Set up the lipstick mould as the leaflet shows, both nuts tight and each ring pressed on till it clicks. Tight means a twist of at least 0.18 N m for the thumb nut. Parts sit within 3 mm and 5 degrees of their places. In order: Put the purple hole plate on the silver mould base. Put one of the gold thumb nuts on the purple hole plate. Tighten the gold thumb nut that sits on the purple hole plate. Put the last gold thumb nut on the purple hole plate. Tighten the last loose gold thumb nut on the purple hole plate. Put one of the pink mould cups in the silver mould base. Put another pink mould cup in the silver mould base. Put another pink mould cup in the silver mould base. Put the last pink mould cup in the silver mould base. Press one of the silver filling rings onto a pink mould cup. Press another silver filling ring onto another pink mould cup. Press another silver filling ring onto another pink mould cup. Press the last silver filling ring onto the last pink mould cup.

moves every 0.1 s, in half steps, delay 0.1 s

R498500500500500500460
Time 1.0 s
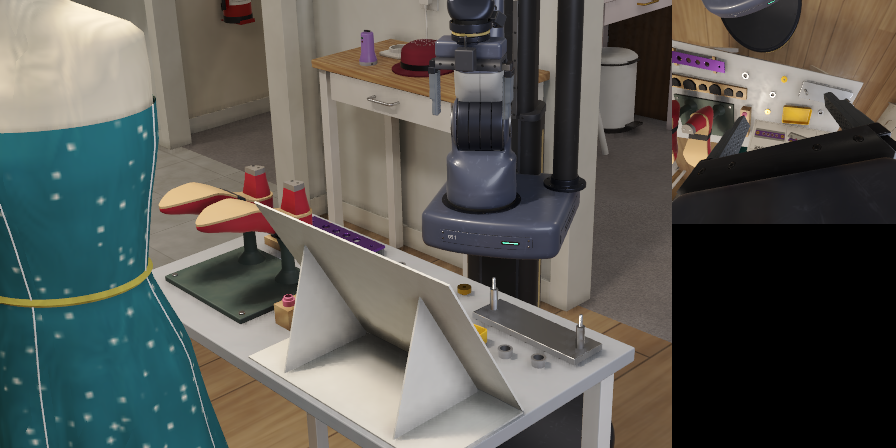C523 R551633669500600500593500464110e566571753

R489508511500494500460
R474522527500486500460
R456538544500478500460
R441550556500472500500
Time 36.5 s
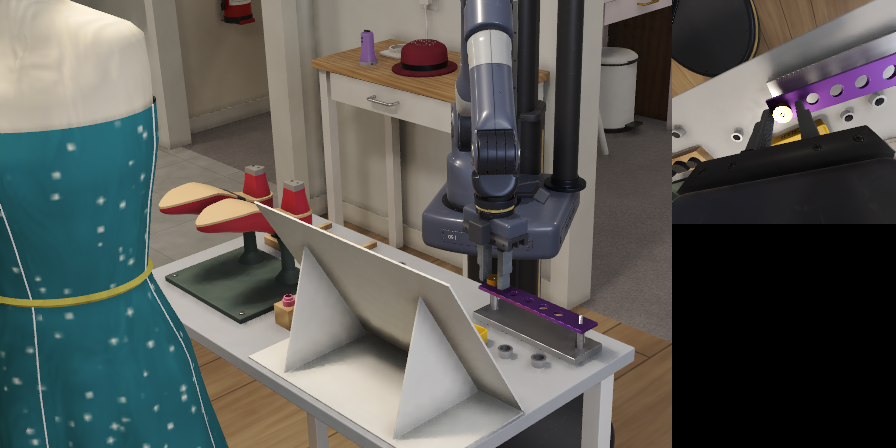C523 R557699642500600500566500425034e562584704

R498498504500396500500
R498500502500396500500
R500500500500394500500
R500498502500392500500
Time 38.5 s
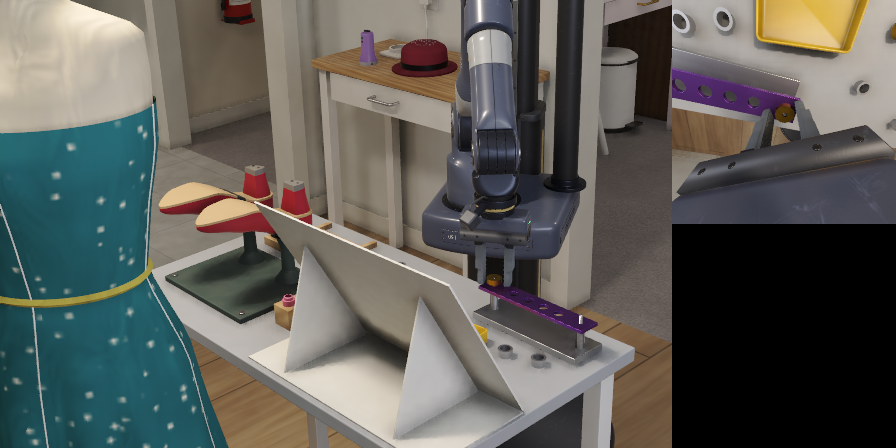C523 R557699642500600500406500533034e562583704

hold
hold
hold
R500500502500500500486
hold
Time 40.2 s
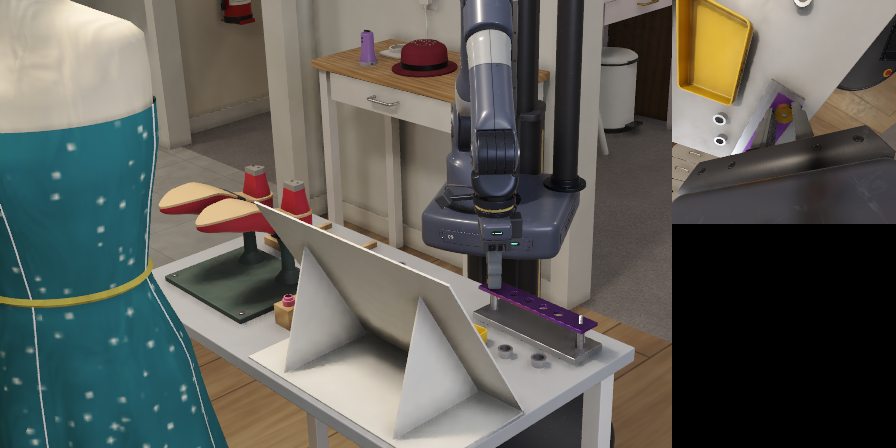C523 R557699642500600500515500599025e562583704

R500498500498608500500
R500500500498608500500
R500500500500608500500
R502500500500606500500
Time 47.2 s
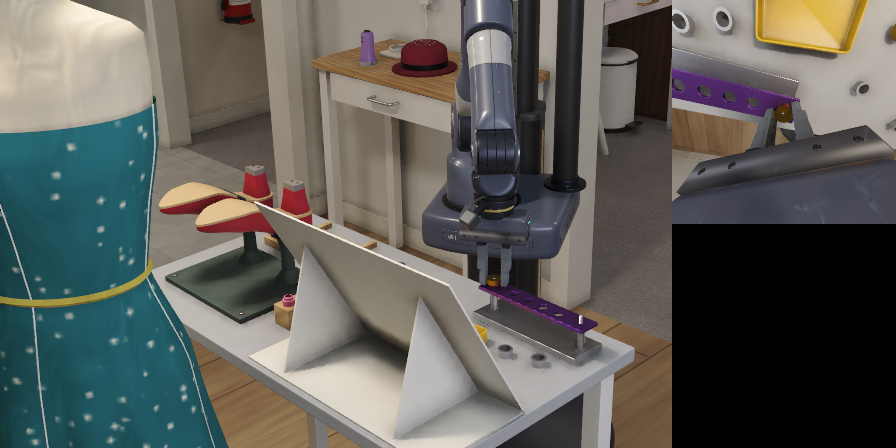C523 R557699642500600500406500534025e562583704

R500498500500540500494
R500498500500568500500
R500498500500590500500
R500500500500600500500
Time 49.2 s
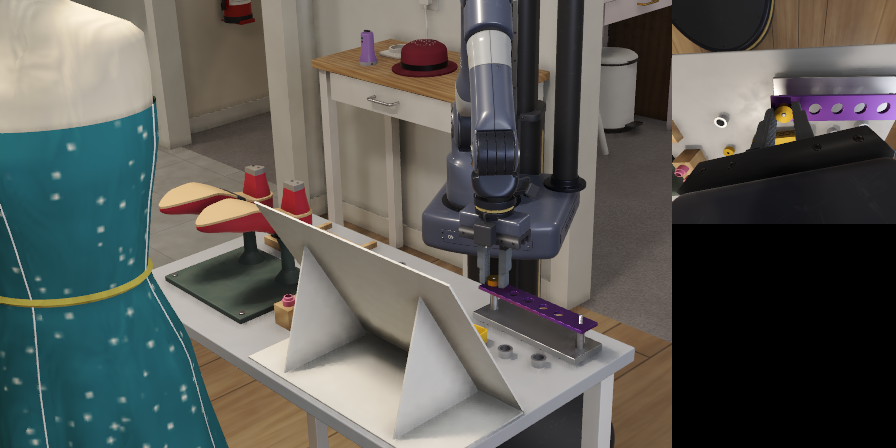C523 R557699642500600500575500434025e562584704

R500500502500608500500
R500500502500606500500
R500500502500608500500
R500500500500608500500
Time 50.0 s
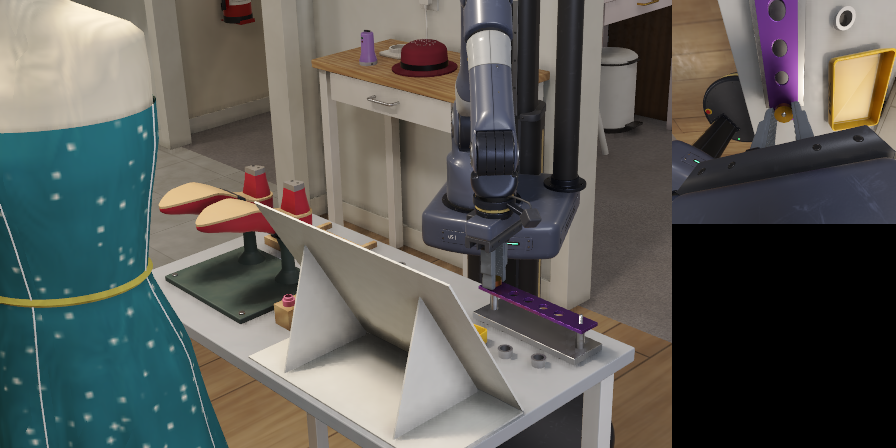C523 R557699642500600500431500428025e561584704

R498500502500580500500
R498500502500554500500
hold
R498500502500504500500
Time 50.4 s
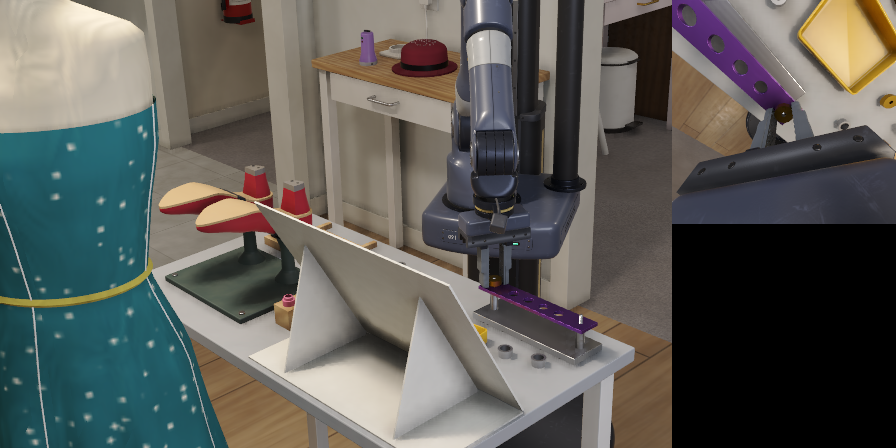C523 R557700642500600500402500480025e561583704

hold
hold
R498500502500500500515
R498500502500500500509
hold
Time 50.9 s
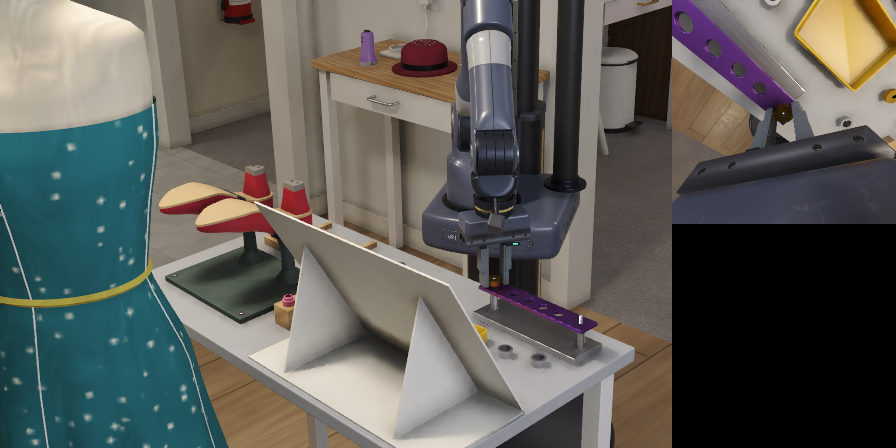C523 R557700642500600500402500482028e561584704

hold
R500498502500486500500
R500498500500460500500
R500498500500434500500
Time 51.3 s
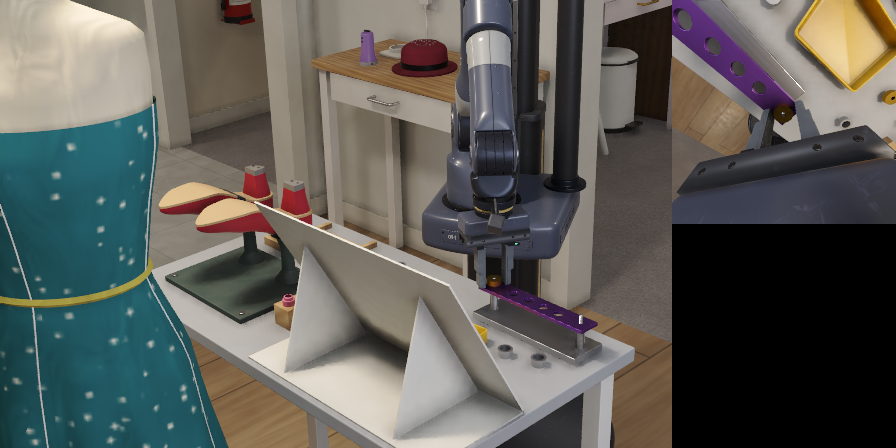C523 R557700642500600500403500478034e561584704

R500500500500412500500
R500498500500400500500
R500498502500396500500
R498498502500394500500
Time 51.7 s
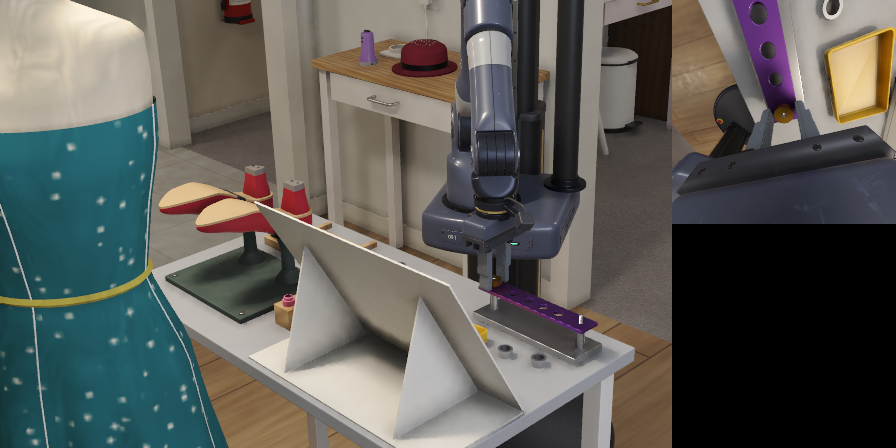C523 R557700642500600500434500425034e562584704

R498500502500398500500
R498500502500398498500
R500500502500396498500
R500500500500394500500
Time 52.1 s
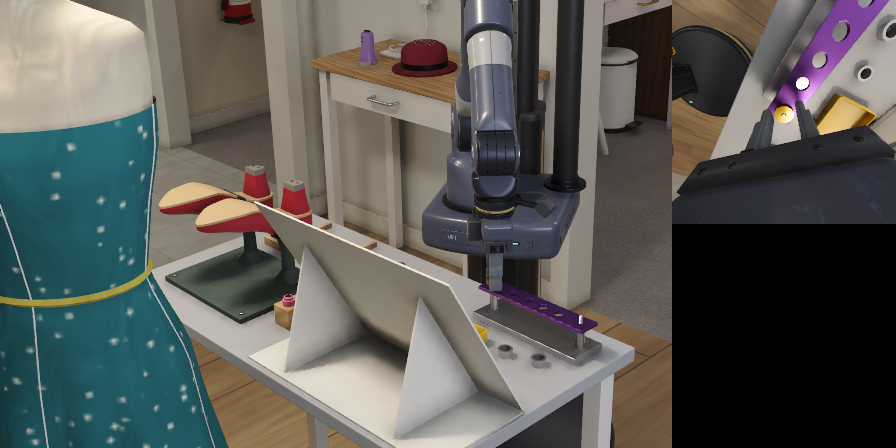C523 R557700642500600500507500400034e561584704

R500498500500396500500
R498498502500396500500
R498498502500396500500
R500500502500396500500
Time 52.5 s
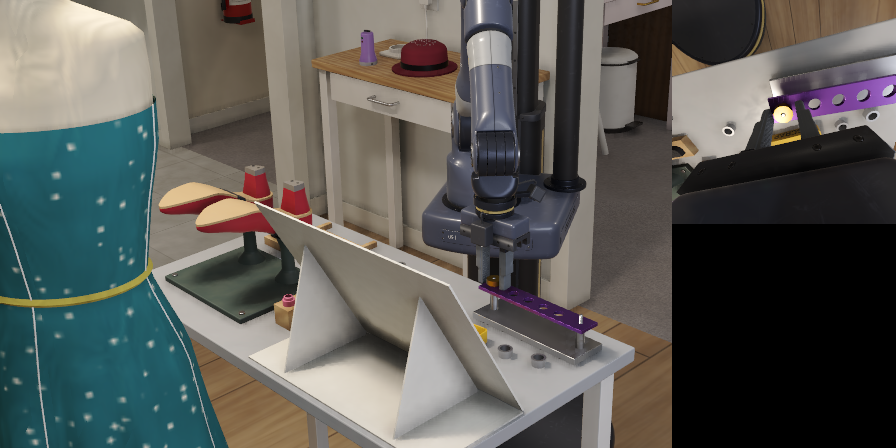C523 R557700642500600500577500436034e562584704

R500500502500394500500
R500500502500396500500
R500500502500394500500
R500500502500404500500
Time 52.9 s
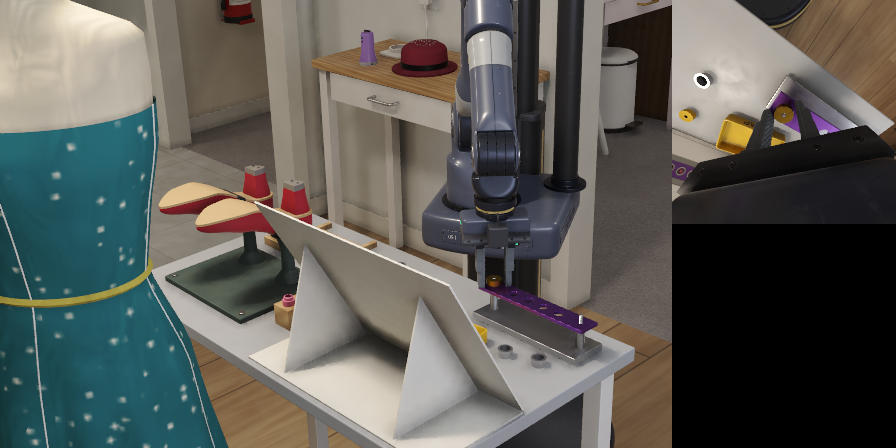C523 R557700642500600500600500510034e562584704

R498498500500424500500
R498498500500448500500
R500498502500476500500
hold
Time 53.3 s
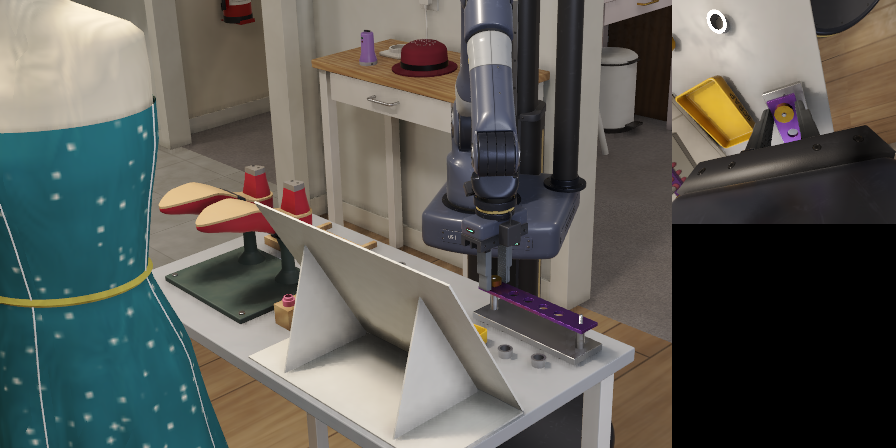C523 R557700642500600500577500564034e562584704

hold
hold
R498500500500500500486
hold
hold
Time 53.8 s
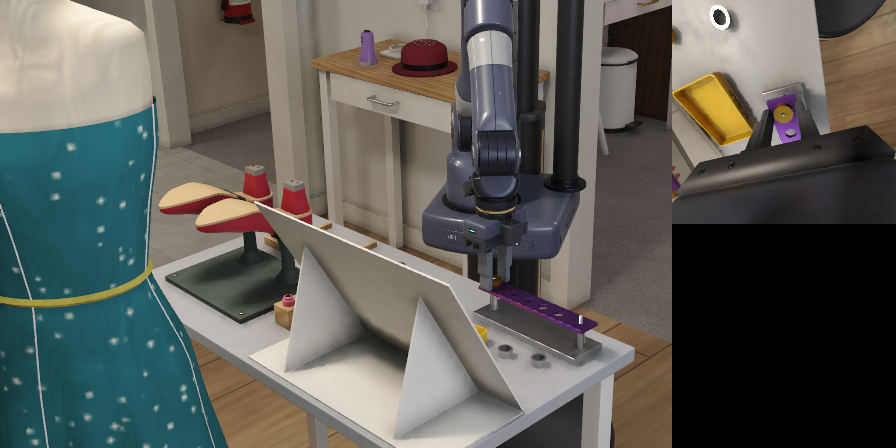C523 R557700642500600500576500565031e562584704

hold
hold
R498498502500500500494
R498498502500514500500
R498498500500538500500
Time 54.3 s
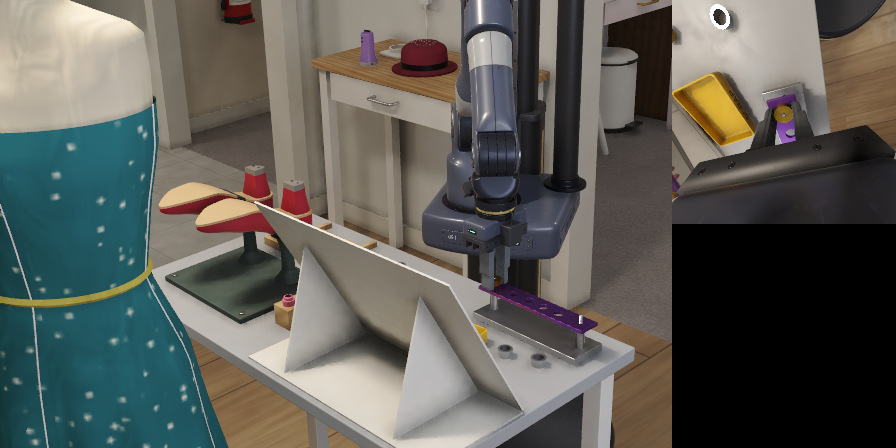C523 R557700642500600500577500564025e562584704

R498498500500564500500
R498498500500584500500
R498498500498596500500
R498496500498600500500
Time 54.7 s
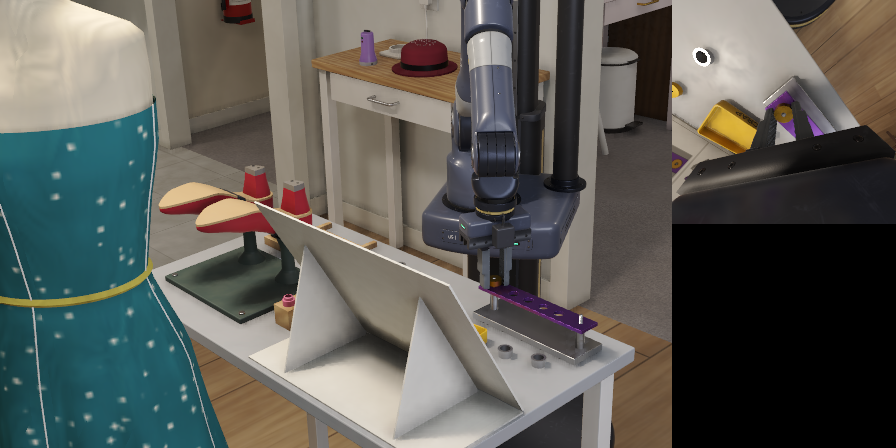C523 R557700642500600500599500516025e562584704

R498496500500598500500
R500496502500598500500
R500496502500598500500
R500496502500600500500
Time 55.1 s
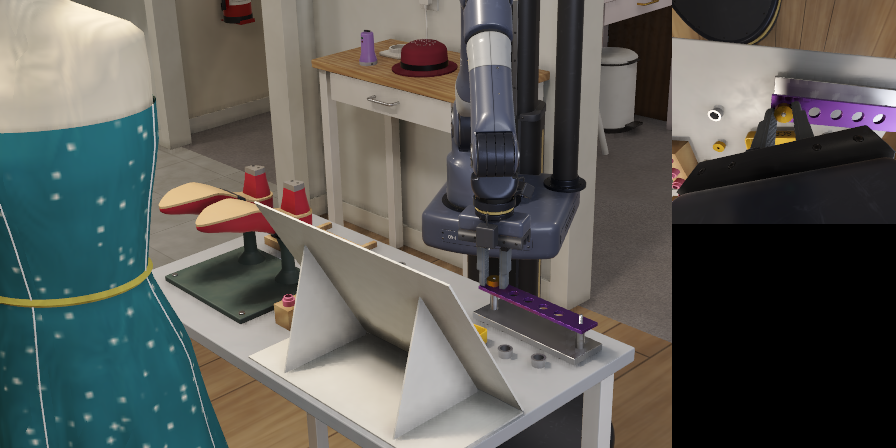C523 R557700642500600501583500445025e561584704

R502496502498600500500
R502496502500600500500
R500496502500590500500
R500496500500574500500
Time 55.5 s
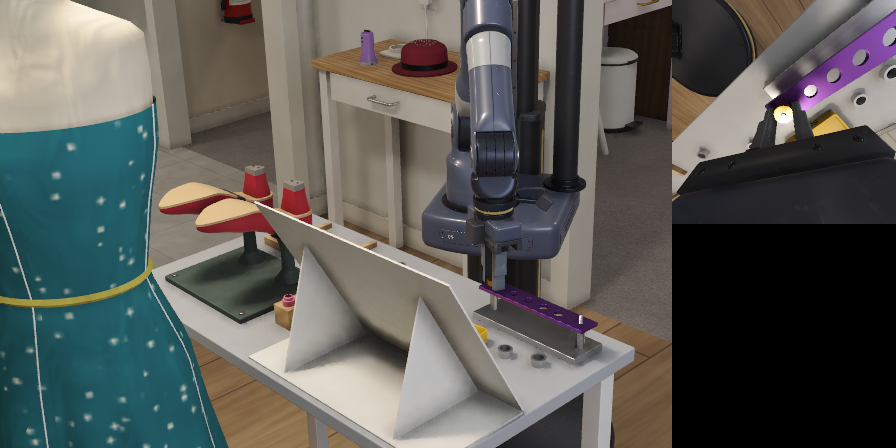C523 R556700642500600500523500403025e561584704

R500496500500564500500
R500496500498564500500
R500496500498560500500
R502496500500554500500
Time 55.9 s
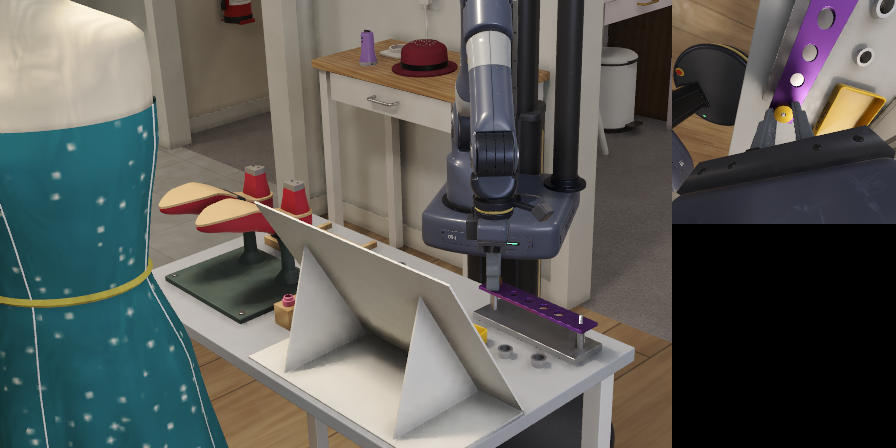C523 R556700642500600500474500403025e561584704

R502496500500538500500
R500496500498518500500
R498496500498506500500
hold
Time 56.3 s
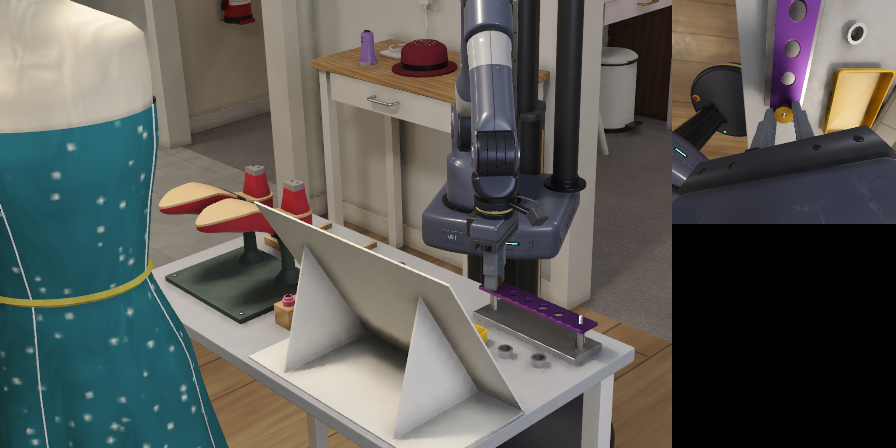C523 R557700642500600500454500411025e562584704

hold
R498496500500526500500
R500496500500546500500
R500498500500534500500
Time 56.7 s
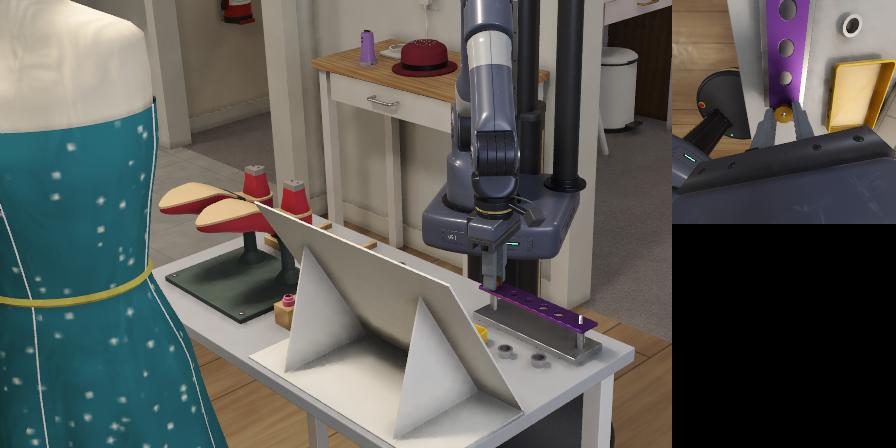C523 R557700642500600500442500418026e562584704

hold
R498498500
hold
R498498500498500500517
hold
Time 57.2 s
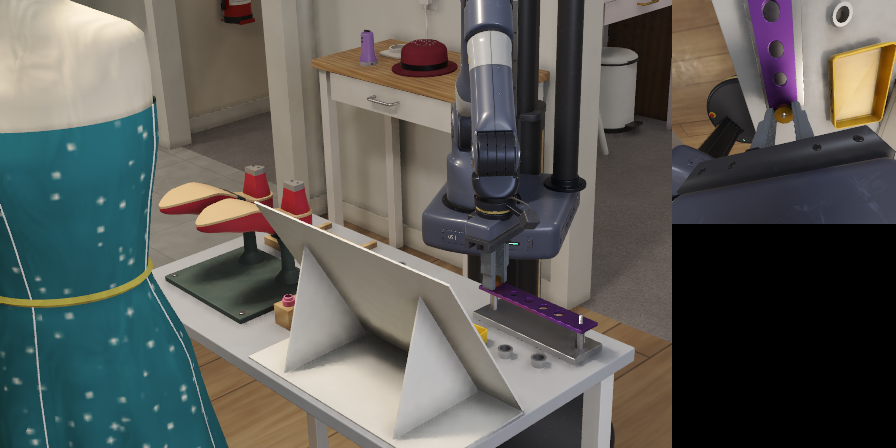C523 R557700642500600500434500424025e562584704

R498498500500500500500
hold
R498496502
R498476504500496500500
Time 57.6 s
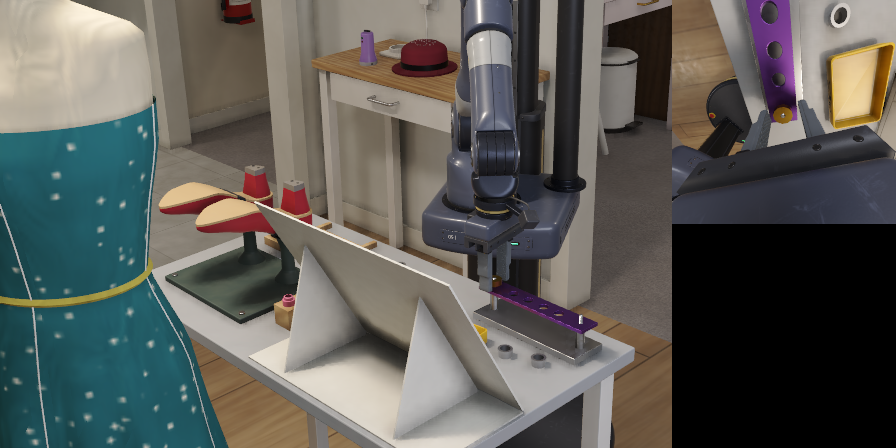C523 R557700642500600500434500425042e562584704

R494458505500488500500
R478460506500462500500
R460474506500434500500
R448490505500420500500
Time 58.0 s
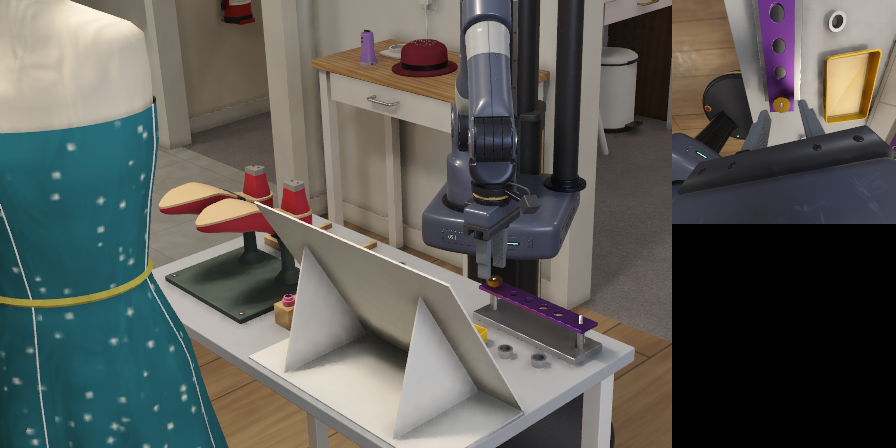C523 R555693642500600500445500416042e561581708

R446502505500418500500
R446508507500416500500
R446508507500414500500
R448508507500414500500
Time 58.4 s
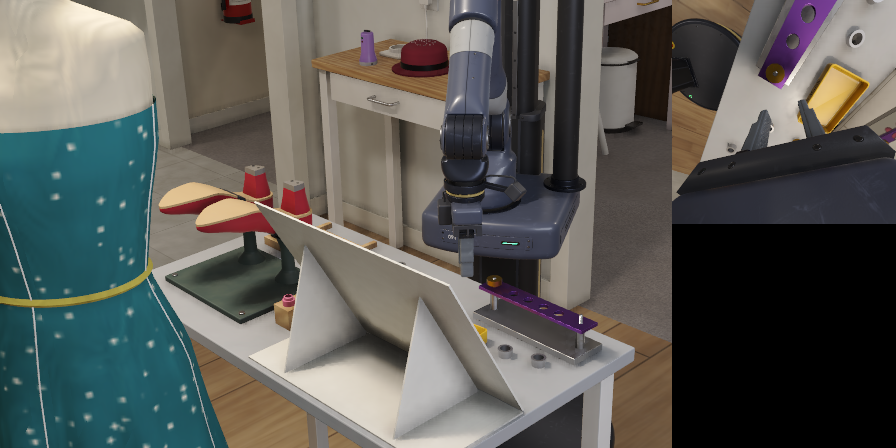C523 R543693643500600500504500400042e557582709

R450506507500418500500
R448506507500416500500
R450506505500416502500
R448508505500414502500
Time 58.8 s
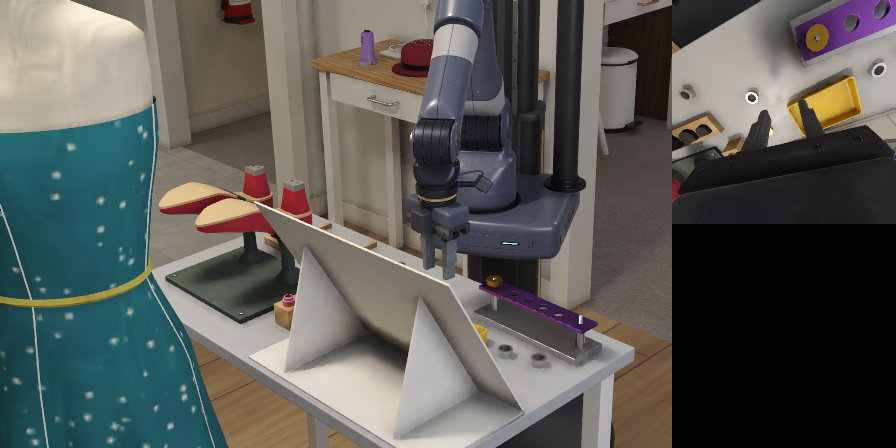C523 R532694645501600500563500422042e552583708

R450508503500416500500
R448508503500416500500
R448506505500416500500
R448508507500416500500
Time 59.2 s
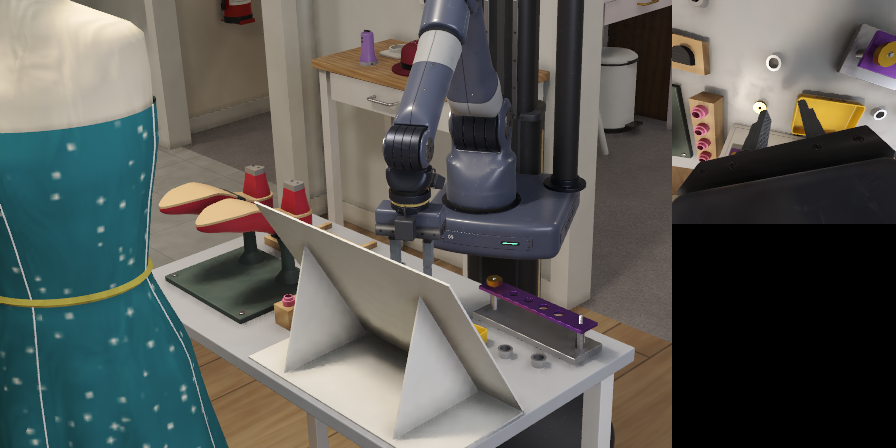C523 R521696645500600500597500476042e546585706

R453514509498420500500
R462526506498434500500
R474540505500450502500
R486536503500474502500
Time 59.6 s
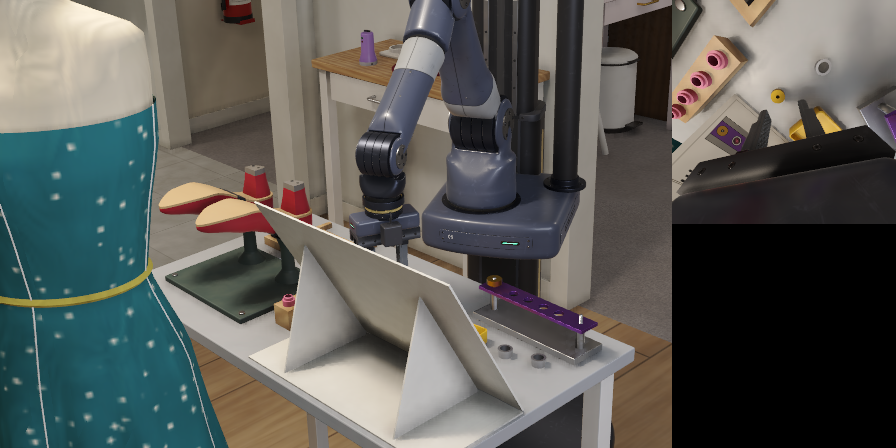C523 R511700646501600500594499534042e541587704

R496524504
hold
R500502502500500500500
hold
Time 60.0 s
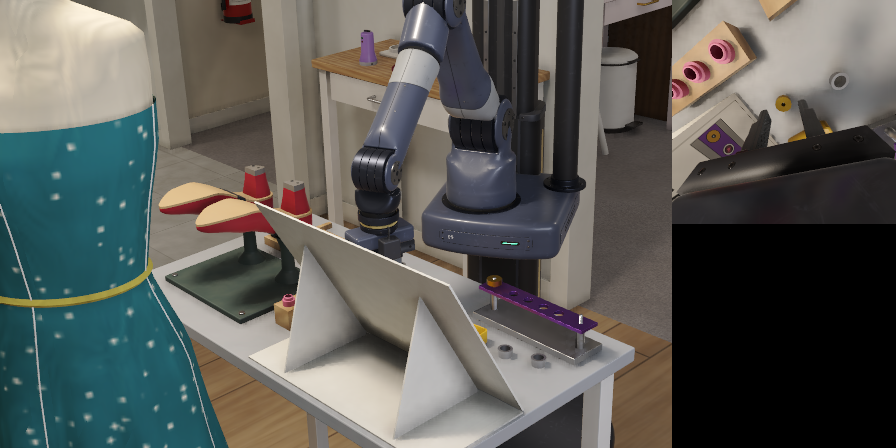C523 R509706647500600500590500544042e539590702

hold
hold
R498516500
R496532500
R498538502
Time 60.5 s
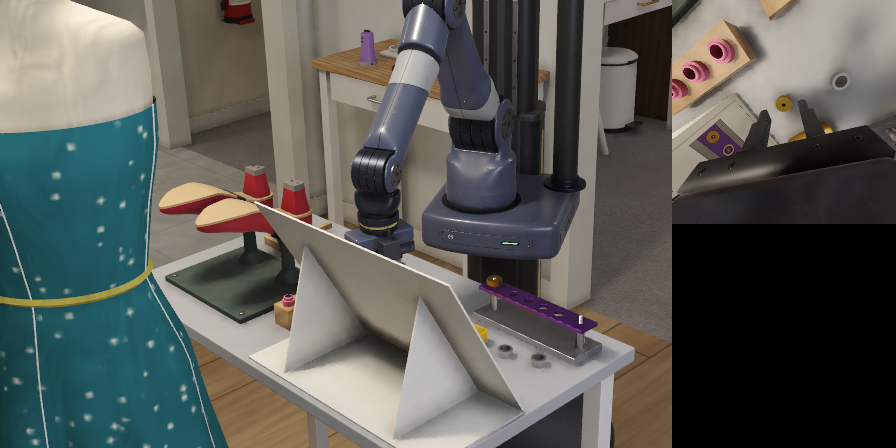C523 R509707647500600500590500544042e538590701

R500532502
R500518502
hold
hold
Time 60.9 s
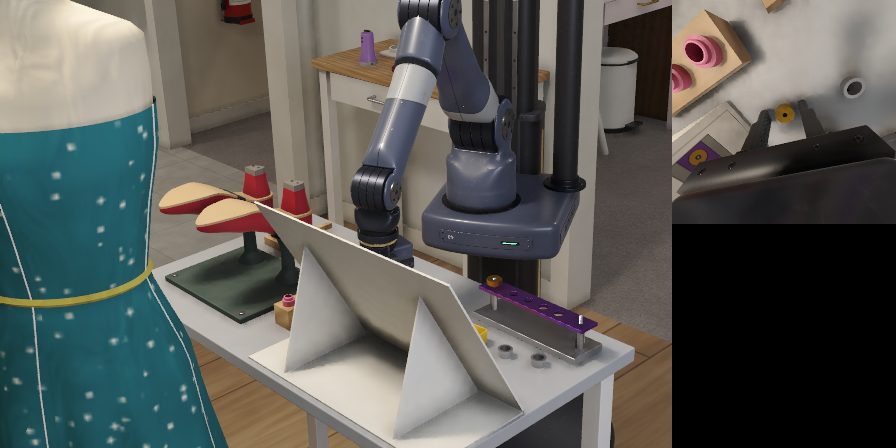C523 R509714647500600500590500544042e536594698

hold
hold
R502498502500500500460
R502498502500500500460
R500500502500500500460
